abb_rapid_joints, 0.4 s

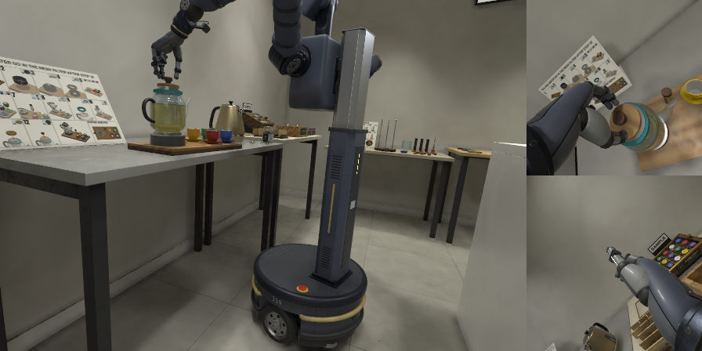R joints 30 115 -70 87 53 76 133, 388 -549 1169, 36 93 8, 90 -37 23, 0, tips 64 96 80, 23 80 105, 5 84 111, -13 79 106, -32 68 91. L joints 42 138 -59 118 118 -33 1, 309 565 1060, 1 -1 -100, -96 -27 -1, 49, tips 15 -15 125, 24 -78 125, 7 -79 125, -9 -40 66, -21 -39 59. Torso joints 668. Base. Camera -601 1156 931, 61 -77 -19, -77 -63 7
T_ROB_R: MoveAbsJ [30.1,115.2,-70.5,86.8,53.0,76.1,133.3], vmax, fine, tool0;
T_ROB_R: g_MoveTo 0.0;
T_ROB_R: Set_thumb [64.5,95.8,80.1];
T_ROB_R: Set_index [22.7,79.9,105.1];
T_ROB_R: Set_middle [4.7,84.1,111.2];
T_ROB_R: Set_ring [-12.9,78.5,105.8];
T_ROB_R: Set_little [-32.1,68.3,91.2];
T_ROB_L: MoveAbsJ [42.0,137.6,-59.0,117.9,118.4,-33.2,0.6], vmax, fine, tool0;
T_ROB_L: g_MoveTo 48.6;
T_ROB_L: Set_thumb [14.9,-14.9,124.7];
T_ROB_L: Set_index [23.5,-78.3,125.4];
T_ROB_L: Set_middle [6.6,-78.8,125.0];
T_ROB_L: Set_ring [-9.5,-40.3,65.6];
T_ROB_L: Set_little [-20.9,-39.2,59.4];
Set_torso [667.7];
Set_base [0.0,0.0,0.0];

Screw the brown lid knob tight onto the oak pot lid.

T_ROB_R: MoveAbsJ [30.0,114.9,-70.4,86.4,52.9,76.2,133.5], vmax, fine, tool0;
T_ROB_R: Set_thumb [64.5,95.9,80.0];
T_ROB_R: Set_index [22.7,80.0,105.1];
T_ROB_R: Set_middle [4.8,84.0,111.5];
T_ROB_R: Set_ring [-12.9,78.0,106.2];
T_ROB_R: Set_little [-32.1,68.4,91.2];
T_ROB_L: MoveAbsJ [40.9,138.2,-58.5,118.5,117.7,-32.2,2.8], vmax, fine, tool0;
T_ROB_L: g_MoveTo 48.5;
T_ROB_L: Set_thumb [15.0,-15.0,124.7];
T_ROB_L: Set_index [23.6,-79.0,125.6];
T_ROB_L: Set_ring [-9.5,-40.3,65.7];
T_ROB_L: Set_little [-20.7,-39.2,59.5];
